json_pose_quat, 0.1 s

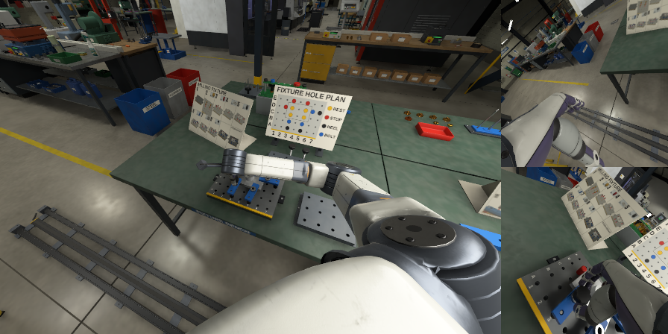R 544 -184 960, 0 1 -100, 90 -44 -1, 32, tips 15 22 124, 24 68 125, 6 69 125, -10 41 66, -21 39 60. L 412 464 1216, 0 0 -100, -100 0 0, 96, tips 15 12 123, 21 -106 124, 4 -106 125, -13 -107 122, -28 -104 102. Base. Head -28 47. Camera 121 -37 1497, 61 -32 -73, -47 -88 0
{"right": {"position": [0.544, -0.184, 0.960], "rotation": [0.005, -0.848, -0.529, -0.002], "gripper": 0.032, "thumb": [0.015, 0.022, 0.124], "index": [0.024, 0.068, 0.125], "middle": [0.006, 0.069, 0.125], "ring": [-0.010, 0.041, 0.066], "little": [-0.021, 0.039, 0.060]}, "left": {"position": [0.412, 0.464, 1.216], "rotation": [0.000, -0.707, 0.707, 0.000], "gripper": 0.096, "thumb": [0.015, 0.012, 0.123], "index": [0.021, -0.106, 0.124], "middle": [0.004, -0.106, 0.125], "ring": [-0.013, -0.107, 0.122], "little": [-0.028, -0.104, 0.102]}, "base": [0.000, 0.000, 0.000], "head": [-0.485, 0.813]}

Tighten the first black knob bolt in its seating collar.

{"right": {"position": [0.543, -0.183, 0.959], "rotation": [0.002, -0.946, -0.325, 0.001], "gripper": 0.012, "thumb": [0.019, 0.057, 0.112], "index": [0.022, 0.053, 0.120], "middle": [0.005, 0.054, 0.118], "ring": [-0.010, 0.041, 0.063], "little": [-0.020, 0.039, 0.057]}}
